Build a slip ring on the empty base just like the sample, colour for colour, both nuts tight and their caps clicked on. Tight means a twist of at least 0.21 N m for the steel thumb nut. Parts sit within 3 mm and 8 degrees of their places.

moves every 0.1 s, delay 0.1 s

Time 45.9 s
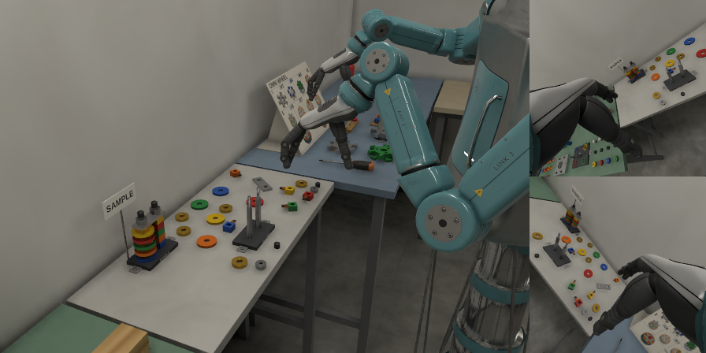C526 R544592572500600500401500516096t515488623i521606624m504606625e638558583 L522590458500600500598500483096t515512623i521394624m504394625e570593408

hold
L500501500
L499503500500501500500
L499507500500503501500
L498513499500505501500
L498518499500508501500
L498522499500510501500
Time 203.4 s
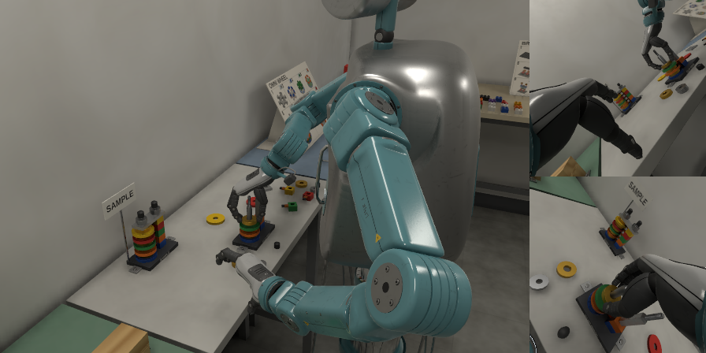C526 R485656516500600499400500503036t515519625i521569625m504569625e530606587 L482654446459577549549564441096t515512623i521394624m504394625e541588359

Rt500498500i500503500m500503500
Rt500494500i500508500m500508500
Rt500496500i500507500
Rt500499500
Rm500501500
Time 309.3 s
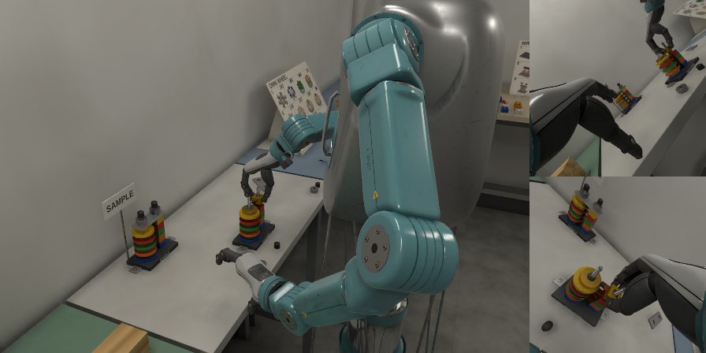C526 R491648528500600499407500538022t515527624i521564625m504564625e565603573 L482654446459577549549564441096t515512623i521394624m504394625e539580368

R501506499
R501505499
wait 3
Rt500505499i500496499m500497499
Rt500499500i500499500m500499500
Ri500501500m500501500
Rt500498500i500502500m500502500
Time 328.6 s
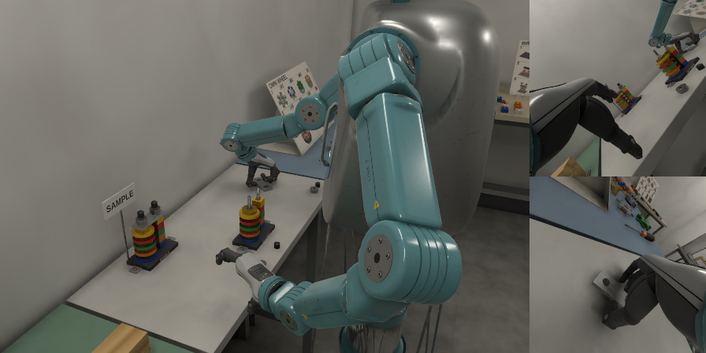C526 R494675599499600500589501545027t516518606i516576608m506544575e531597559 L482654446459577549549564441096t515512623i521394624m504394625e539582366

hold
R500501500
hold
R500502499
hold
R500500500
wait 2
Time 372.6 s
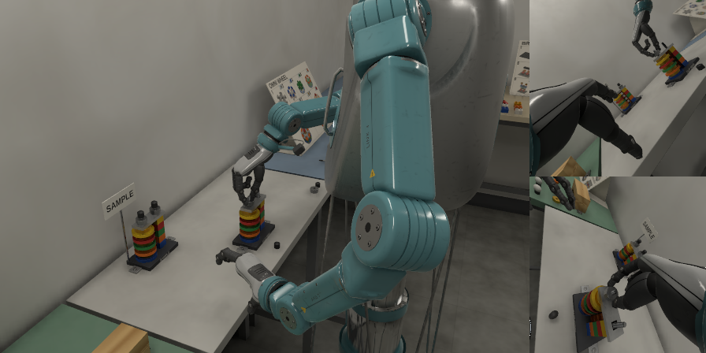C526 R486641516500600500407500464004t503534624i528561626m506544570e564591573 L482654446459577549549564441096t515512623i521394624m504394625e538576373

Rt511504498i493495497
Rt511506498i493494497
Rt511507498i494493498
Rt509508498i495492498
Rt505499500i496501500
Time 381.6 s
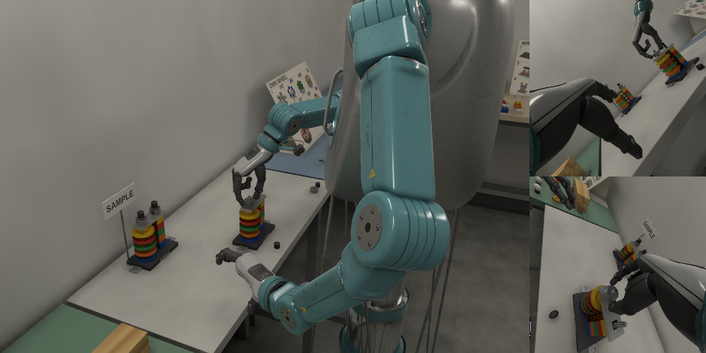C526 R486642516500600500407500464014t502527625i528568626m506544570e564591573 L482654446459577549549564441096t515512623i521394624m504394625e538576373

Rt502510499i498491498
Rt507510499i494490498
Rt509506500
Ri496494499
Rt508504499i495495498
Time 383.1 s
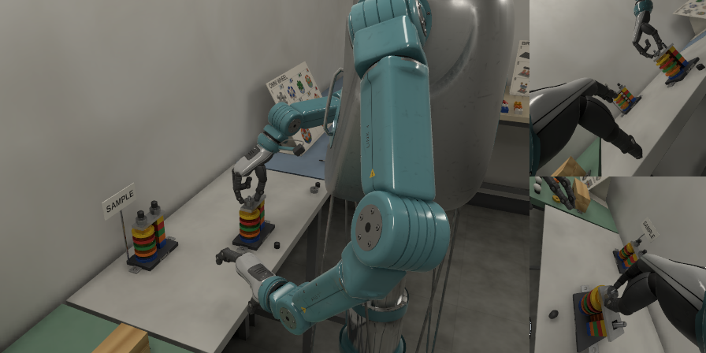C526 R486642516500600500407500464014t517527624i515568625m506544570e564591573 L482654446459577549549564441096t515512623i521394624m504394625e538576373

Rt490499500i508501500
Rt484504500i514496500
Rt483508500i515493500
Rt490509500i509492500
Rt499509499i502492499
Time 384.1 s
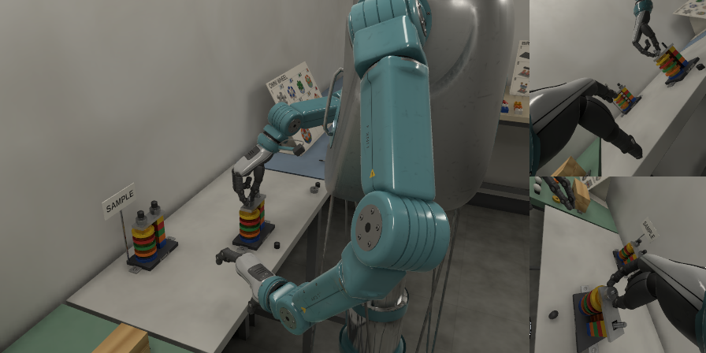C526 R486642516500600500407500464002t502535624i529560626m506544570e564591573 L482654446459577549549564441096t515512623i521394624m504394625e538576373

Rt510503498i494495497
Rt511504498i493495497
Rt511505498i492495498
Rt511506498i493494498
Rt510508498i494492498
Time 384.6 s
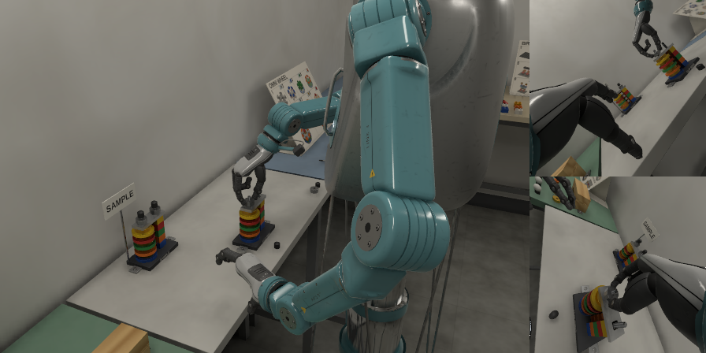C526 R486642516500600500407500464010t509530624i520565626m506544570e564591573 L482654446459577549549564441096t515512623i521394624m504394625e538576373

Ri497492498
Rt503498500i497502500
Rt502495500i499505500
Rt500495500i500505500
Rt494497500i505503500
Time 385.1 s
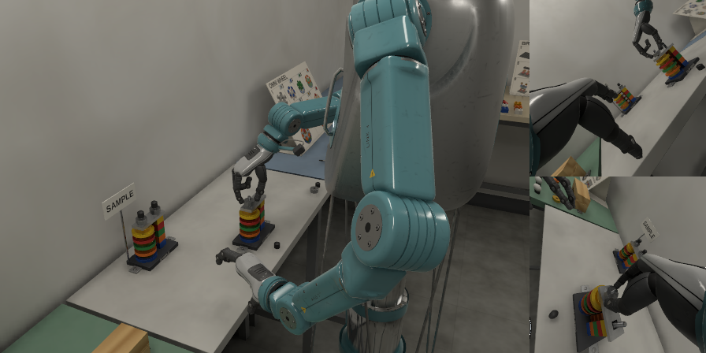C526 R486642516500600500407500464016t516526624i515569626m506544570e564591573 L482654446459577549549564441096t515512623i521394624m504394625e538576373

Rt487502500i512499500
Rt483506500i516494500
Rt487509500i513492500
Rt495509499i505491499
Rt503510499i497490498
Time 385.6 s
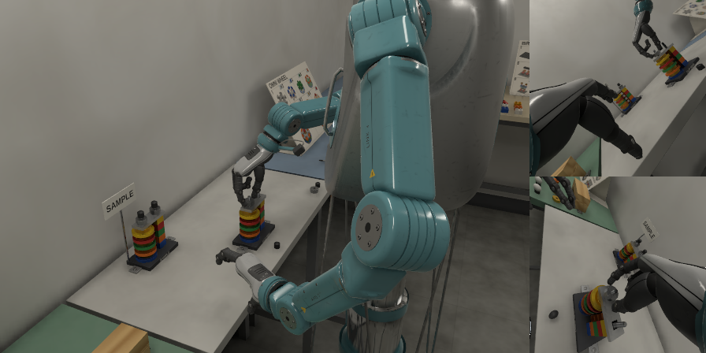C526 R486642516500600500407500464009t498530625i532564626m506544570e564591573 L482654446459577549549564441096t515512623i521394624m504394625e538576373

Rt508510499i494490498
Rt508505500
Ri495494499
Rt508504499i494495498
Rt509503499i493495498
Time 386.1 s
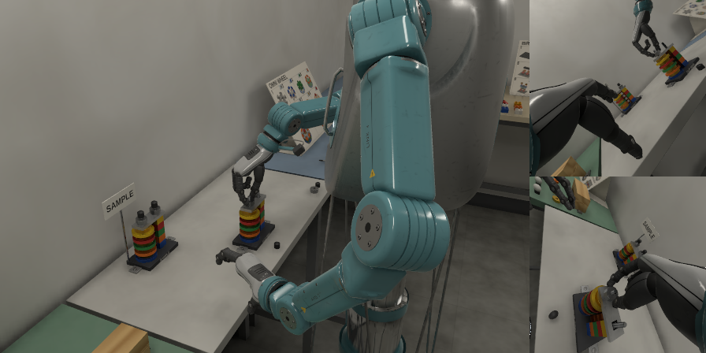C526 R486642516500600500407500464002t502535624i529560626m506544570e564591573 L482654446459577549549564441096t515512623i521394624m504394625e538576373

Rt511503498i493495497
Rt511505498i493495497
Rt511506498i493494497
Rt511507498i494493498
hold
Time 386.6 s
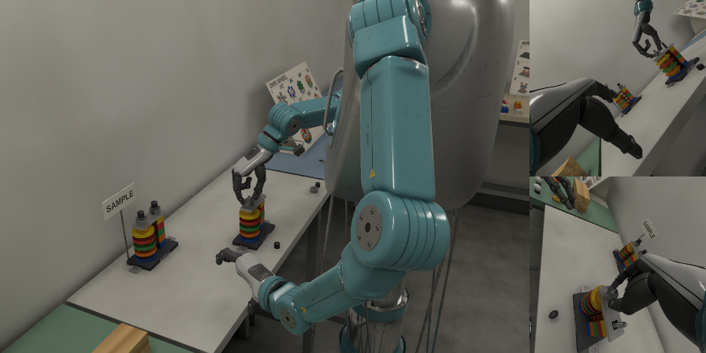C526 R486642516500600500407500464010t509530624i520565625m506544570e564591573 L482654446459577549549564441096t515512623i521394624m504394625e538576373

Rt505499500i498501500
Rt503496500i499504500
Rt502495500i499505500
Rt497497500i502504500
Rt489500500i509500500
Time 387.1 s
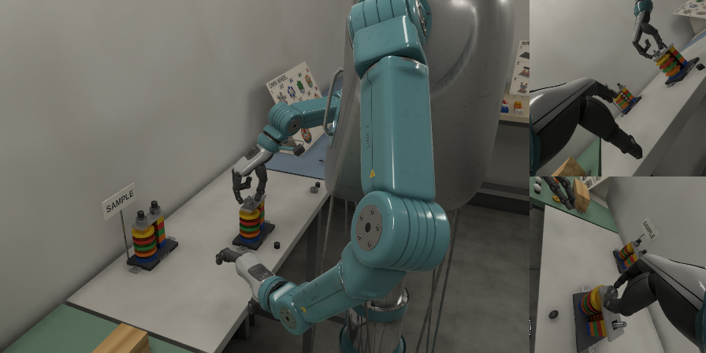C526 R486642516500600500407500464018t517525624i515570626m506544570e564591573 L482654446459577549549564441096t515512623i521394624m504394625e538576373

Rt484505500i515495500
Rt484508500i515492500
Rt492509499i508492499
Rt500509499i500491499
Rt507510499i495490498
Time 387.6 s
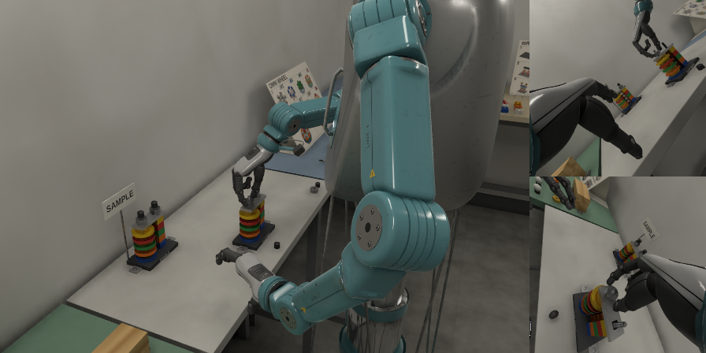C526 R486642516500600500407500464006t498532624i532563625m506544570e564591573 L482654446459577549549564441096t515512623i521394624m504394625e538576373

Rt508509499i494491498
Rt508505500i495494498
Rt508504500i495494498
Rt509503500i494495498
Rt510503499i493495498
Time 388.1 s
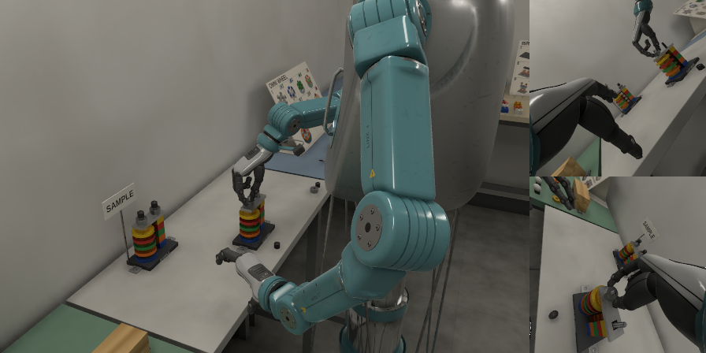C526 R486642516500600500407500464003t502535624i528561626m506544570e564591573 L482654446459577549549564441096t515512623i521394624m504394625e538576373

Rt512504498i493495497
Rt512505498i493494497
Rt512506498i494493498
Rt510507498i495492498
R501500499
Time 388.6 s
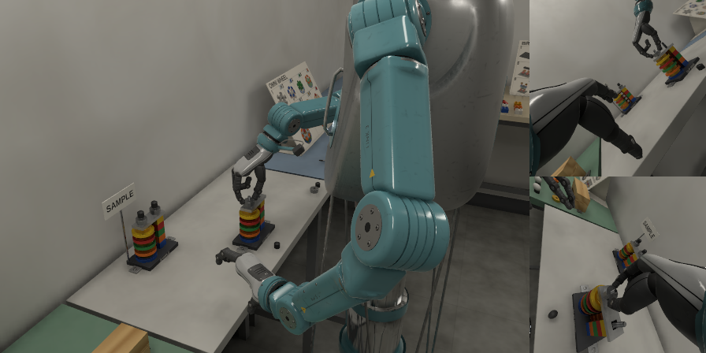C526 R486642517500600500407500464010t512530624i518566626m506544570e564591573 L482654446459577549549564441096t515512623i521394624m504394625e538576374

Rt504497500i498502500
Rt503494500i499505500
Rt500495500i500505500
Rt493497500i507502500
Rt485502500i513497500
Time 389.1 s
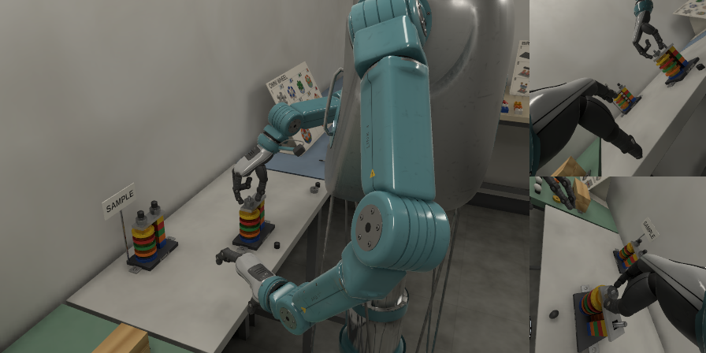C526 R487642516500600500407500464018t516525624i515571626m506544570e564591573 L482654446459577549549564441096t515512623i521394624m504394625e538576373

Rt484507500i516493500
Rt489509500i511492500
Rt497509499i503492499
Rt504510499i496491498
Rt508510499i494490498
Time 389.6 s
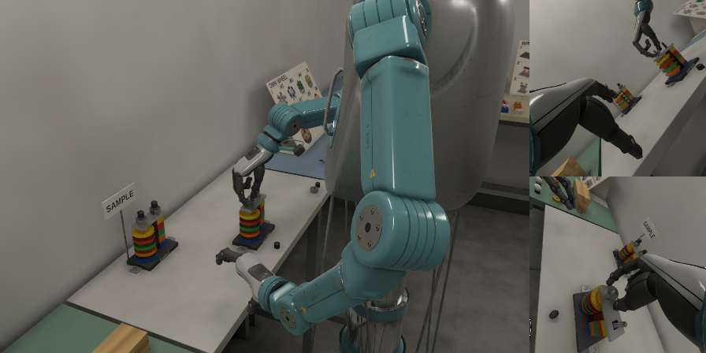C526 R486642516500600500407500464004t499534624i532561625m506544570e564591573 L482654446459577549549564441096t515512623i521394624m504394625e538576373

Rt508505500i495493498
Ri495494498
Rt508503500i494495498
Rt509503499i494495498
Rt510504498i493495497
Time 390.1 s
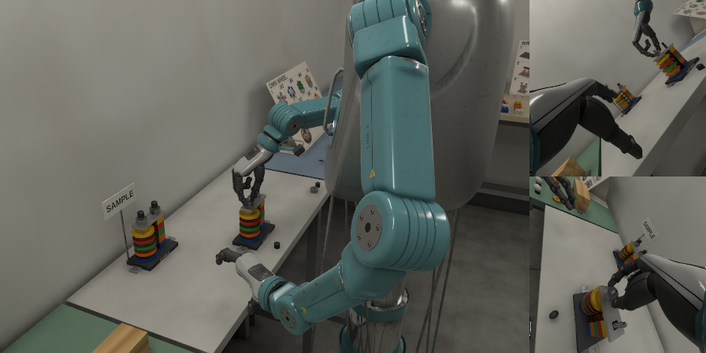C526 R486642516500600500407500463004t503534624i528562626m506544570e564591573 L482654446459577549549564441096t515512623i521394624m504394625e538576373

Rt511505497i493494497
Rt511506498i493493498
Rt509507498i494492498
Rt508508498
Rt503498500i497501500
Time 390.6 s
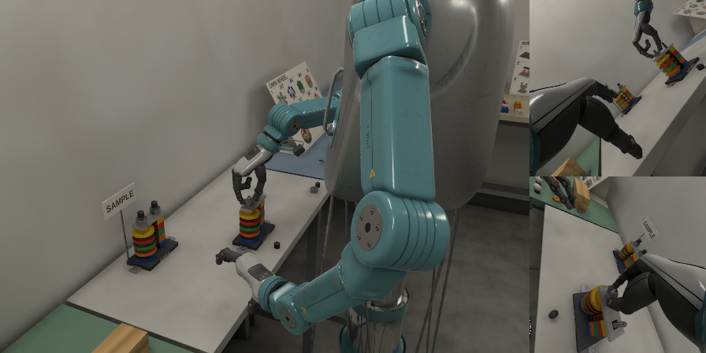C526 R486642516500600500407500464011t515530624i516566626m506544570e564591573 L482654446459577549549564441096t515512623i521394624m504394625e538576374

Rt502495500i499504500
Rt500495500i499505500
Rt495496500i504503500
Rt488500500i511500500
Rt483505500i516495500
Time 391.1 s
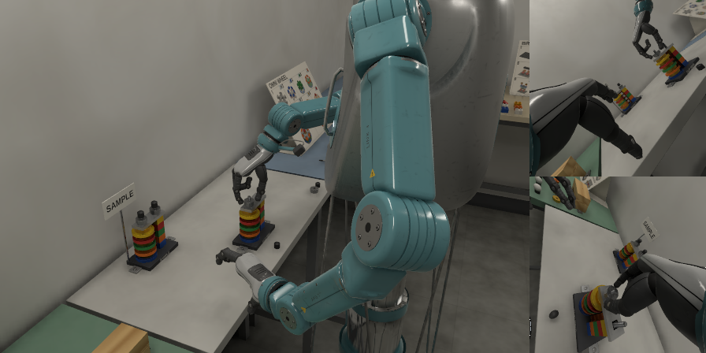C526 R486642516500600500407500464018t514524624i517570626m506544570e564591573 L482654446459577549549564441096t515512623i521394624m504394625e538576373

Rt485508500i514492500
Rt493509499i506492499
Rt502510499i498491498
Rt507511499i494490498
Rt509506500
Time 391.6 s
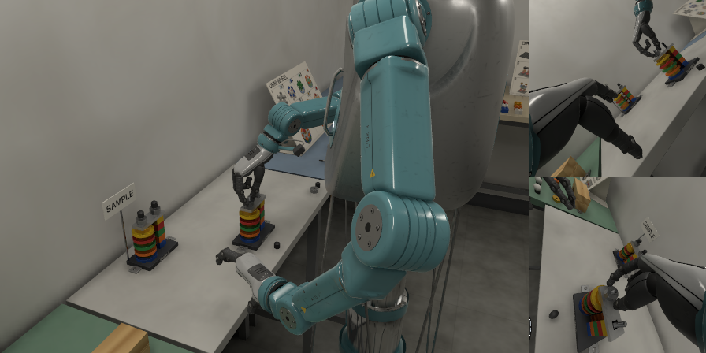C526 R486642516500600500407500464002t500535624i530560625m506544570e564591573 L482654446459577549549564441096t515512623i521394624m504394625e538576373

Ri496494499
hold
Rt507504500i496495498
Rt507504499i496495498
Rt508504499i496495498
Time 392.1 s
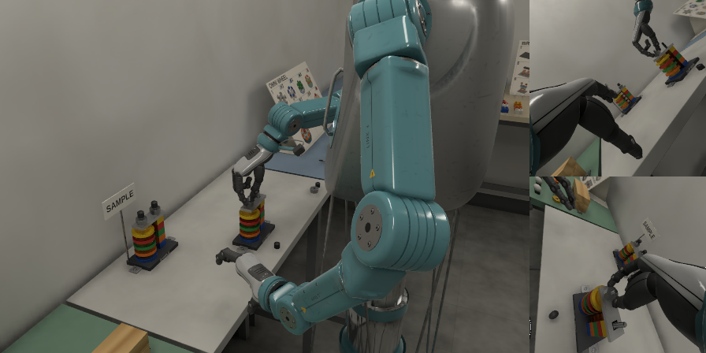C526 R486642516500600500407500464002t502535624i528560626m506544570e564591573 L482654446459577549549564441096t515512623i521394624m504394625e538576373

Rt508504499i496495498
Ri496494498
Rt507505499i496494498
Rt501498500i499501500
Rt499496500i501503500
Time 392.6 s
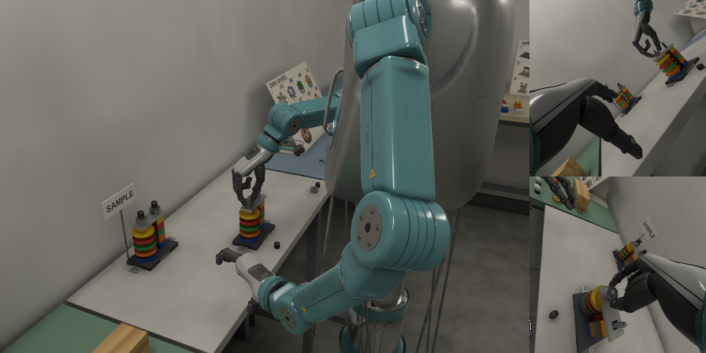C526 R486642516500600500407500464007t506532624i525563626m506544570e564591573 L482654446459577549549564441096t515512623i521394624m504394625e538576373

Rt498495500i502504500
Rt497497500i503503500
Rt495500500i504500500
Rt494503500i505497500
Rt494505500i505495500
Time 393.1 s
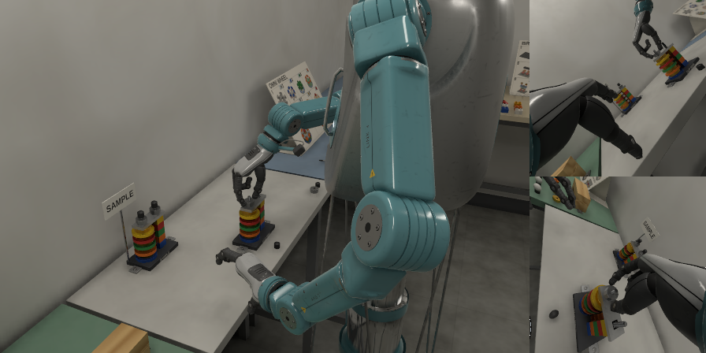C526 R486642516500600500407500464013t501528624i529567626m506544570e564591573 L482654446459577549549564441096t515512623i521394624m504394625e538576373

Rt498505499i503495499
Rt503507500i499494499
Rt507509499i495492498
Rt508509499i494491498
Rt507504500i495493498
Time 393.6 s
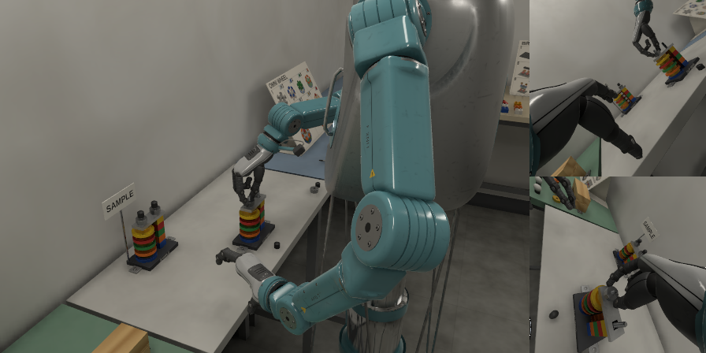C526 R486642516500600500407500464001t500536624i531560625m506544570e564591573 L482654446459577549549564441096t515512623i521394624m504394625e538576373

hold
Ri496494498
Rt506504500
Rt506505500
Ri496493498
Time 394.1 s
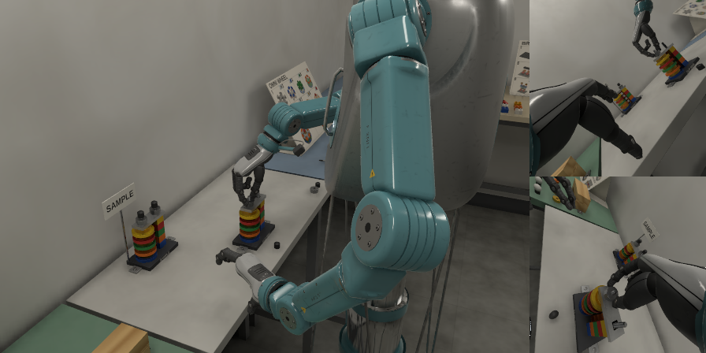C526 R486642516500600500407500464003t502535624i529561626m506544570e564591573 L482654446459577549549564441096t515512623i521394624m504394625e538576373

Rt506505499
Ri496493498
Rt506505499i497493498
Rt503506499i498494498
Rt498501500i501499499
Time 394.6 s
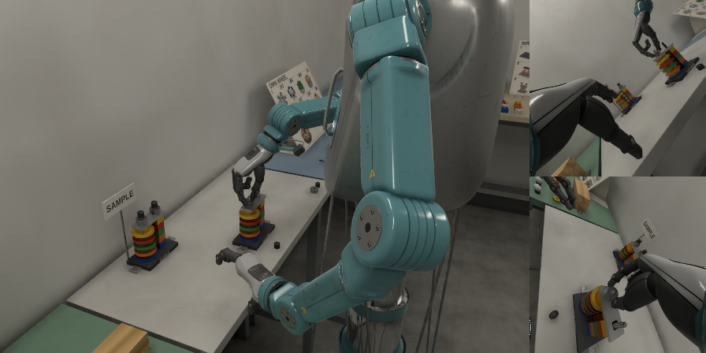C526 R486642516500600500407500464005t503534624i528562626m506544570e564591573 L482654446459577549549564441096t515512623i521394624m504394625e538576373

Rt495497500i503502500
Rt497496500i502503500
Rt503493500i497506500
Rt510492500i491507500
Rt513493500i487506500
Rt499500500i501500500
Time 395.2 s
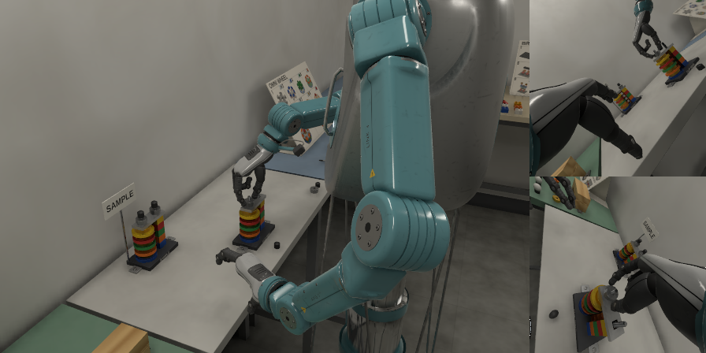C526 R486642516500600500407500464014t504528624i526568626m506544570e564591573 L482654446459577549549564441096t515512623i521394624m504394625e538576373

Rt501500500i499500500m500500502
Rt506498500i495500500m500499504
Rt508497500
R500501500t505497500i495501500
R500502499
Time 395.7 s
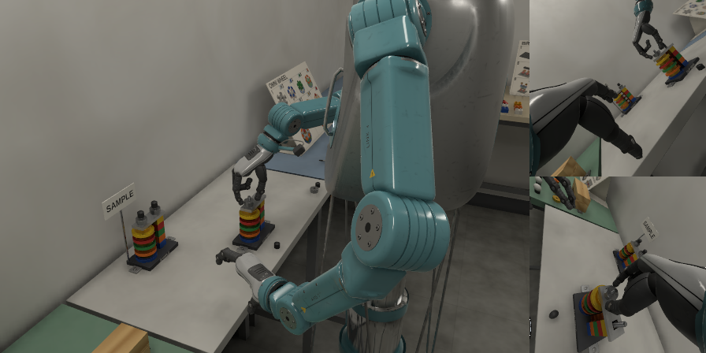C526 R486642516500600500407500464019t514524625i517571626m506543573e564591573 L482654446459577549549564441096t515512623i521394624m504394625e538576373

R500502498
R499502498
hold
hold
hold
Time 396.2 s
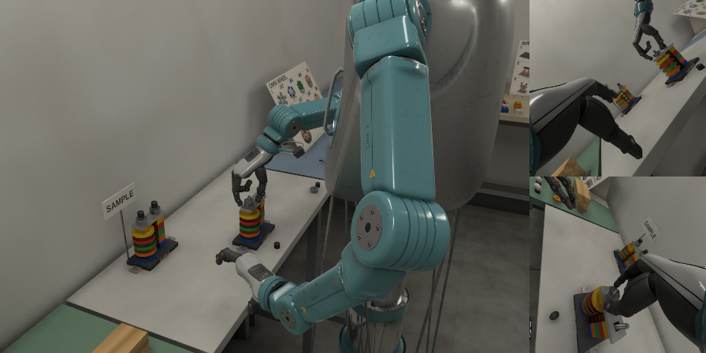C526 R486643516500600500407500464020t515522625i516571626m506543574e564591572 L482654446459577549549564441096t515512623i521394624m504394625e538576373

Rt500506500i499494500
hold
Rt500506500i500493500
Rt500501500i500492500
Rt500502499i500496499
Rt501506499i501493498m500500499
Rt501510498i502491497m500500497
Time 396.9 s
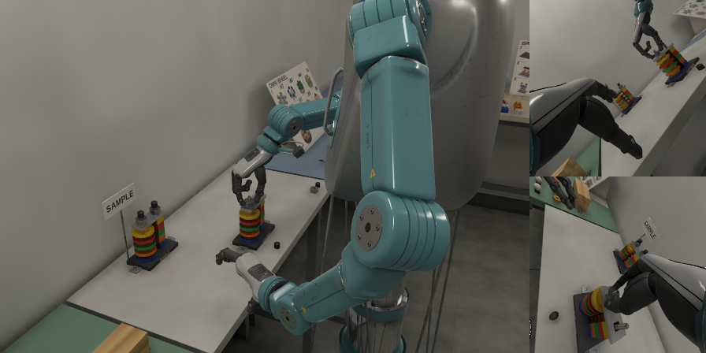C526 R486643516500600500407500464013t515526625i515564626m506543574e564591572 L482654446459577549549564441096t515512623i521394624m504394625e538576373

Rt501510498
Rm500500497
Rm500500497
Rt501508498m500500497
hold
Rm500500497
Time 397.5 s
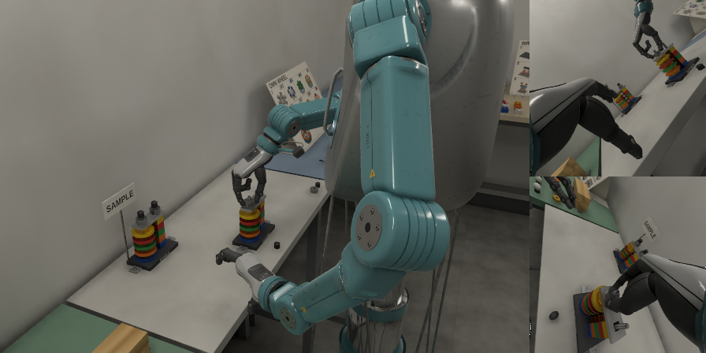C526 R486643516500600500407500464012t515527625i516564626m507544569e564591572 L482654446459577549549564441096t515512623i521394624m504394625e538576373

hold
hold
Rm500500497
hold
hold
Rm500501499
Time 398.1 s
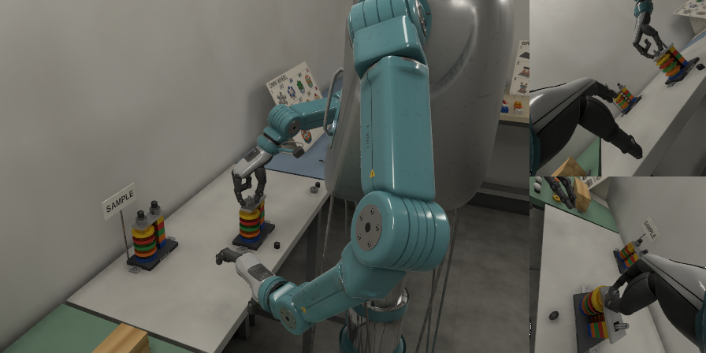C526 R486643516500600500407500464012t515527624i516564626m507544563e564591572 L482654446459577549549564441096t515512623i521394624m504394625e538576373

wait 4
Rt501505499i501495499m500500501
Rt500497500i500503500m500500502
Rt499495500i501505500m500500503
Rt494497500i506503500
Rt488501500i511499500m500500502
Rt485506500i514494500m500500502
Rt489508500i511492500
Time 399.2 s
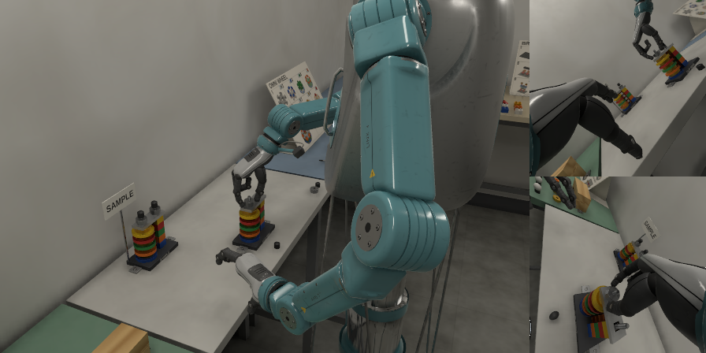C526 R486643516500600500407500464018t509524625i522568626m507544566e564591572 L482654446459577549549564441096t515512623i521394624m504394625e538576373

Rt496509500i504492500m500500502
Rt504510500i497491499
Rt508510499i494490497
Rt509506500i495493498
Ri495495498m500500501
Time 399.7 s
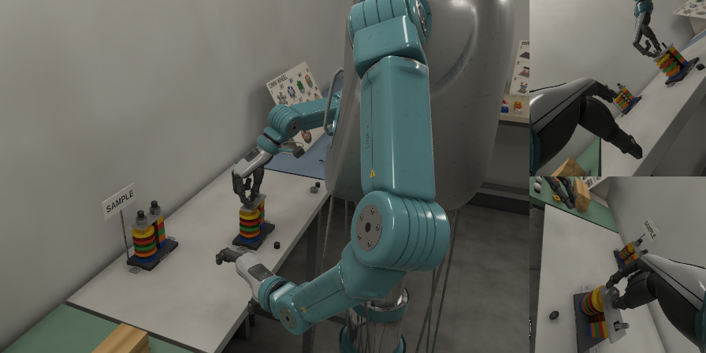C526 R486643516500600500407500464002t501534625i530557626m507544569e564591572 L482654446459577549549564441096t515512623i521394624m504394625e538576373

Rt509504499i495495498
Rt509504499i494495498
Rt510505498i493495497
Rt511505498i493495497
Rt511507498i493494497
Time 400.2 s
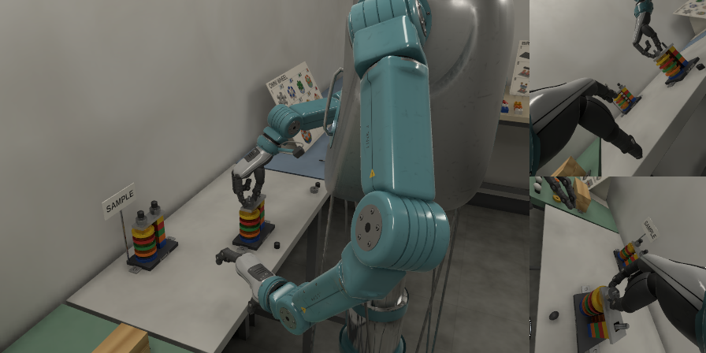C526 R486643516500600500407500463008t506530625i523561626m507544570e564591572 L482654446459577549549564441096t515512623i521394624m504394625e538576373

Rt510508498i494493498
Rt509509498
Rt504499500i497501500
Rt503496500i499503500
Rt501495500i499504500
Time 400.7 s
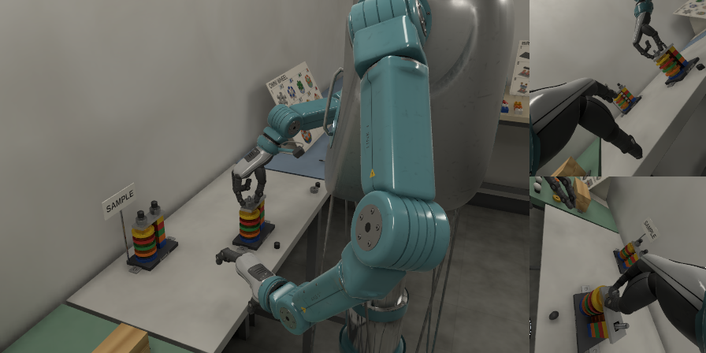C526 R486643516500600500407500464013t516527625i515565626m507544570e564591572 L482654446459577549549564441096t515512623i521394624m504394625e538576373

Rt497497500i503503500
Rt490500500i510500500
Rt484505500i515496500
Rt484508500i514493500
Rt492509499i507492499
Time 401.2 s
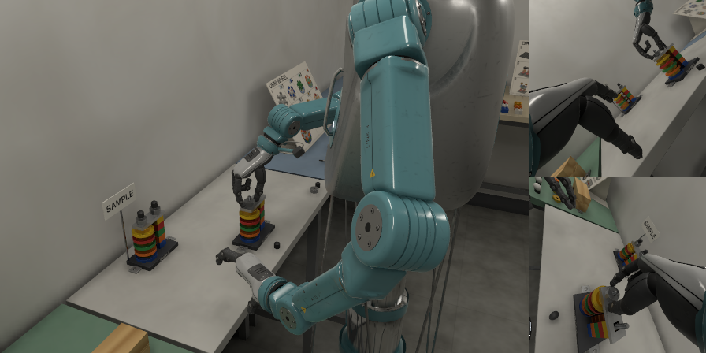C526 R486643516500600500407500464015t504526625i527566626m507544570e564591572 L482654446459577549549564441096t515512623i521394624m504394625e538576373

Rt501509499i500491498
Rt507510499i495490498
Rt508509499i494491498
Rt508505500i495494499
Rt508504500i495495498
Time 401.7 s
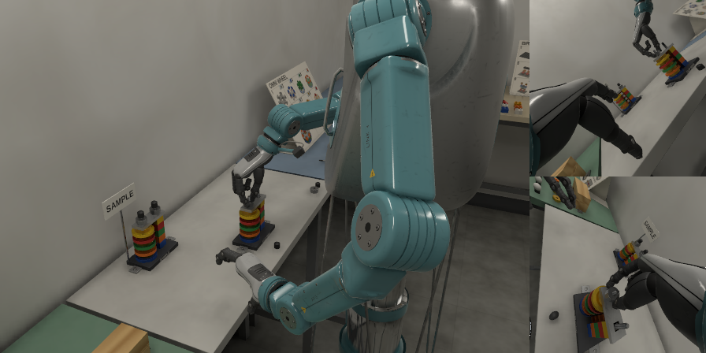C526 R486643516500600500407500464002t501534624i529557626m507544570e564591572 L482654446459577549549564441096t515512623i521394624m504394625e538576374

R500501500t510504500i495495498
Rt511504499i494495498
Rt512505498i493495497
Rt512506498i492494497
Rt511507498i493493497
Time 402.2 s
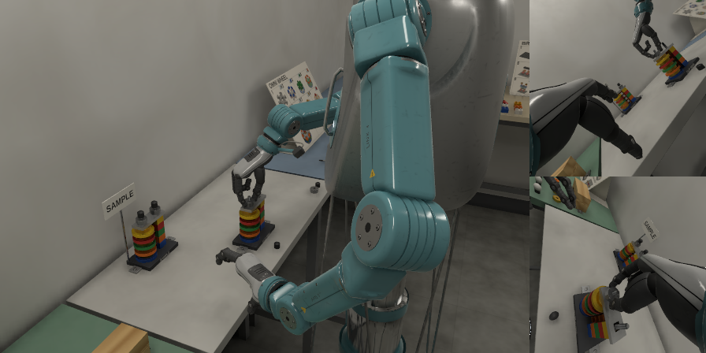C526 R486643516500600500407500464009t507529625i522562626m507544570e564591572 L482654446459577549549564441096t515512623i521394624m504394625e538576373

Rt510509498
Ri498491498
Rt504498500i499502500
Rt502495500i499505500
Rt500495500i501504500
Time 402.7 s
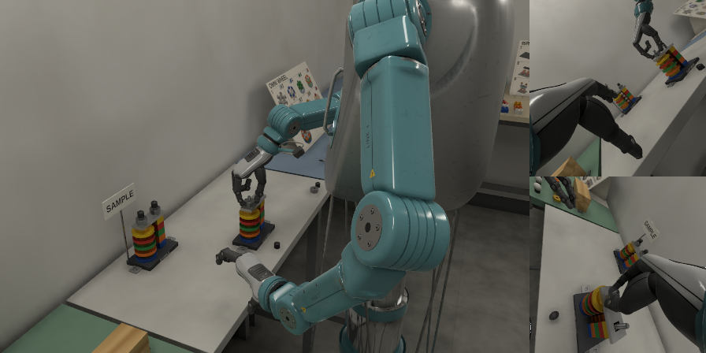C526 R486643516500600500407500464014t516526625i515565626m507544570e564591572 L482654446459577549549564441096t515512623i521394624m504394625e538576373

Rt492498500i506502500
Rt486503500i513497500
Rt483507500i515493500
Rt489509499i511492499
Rt498509499i503492499
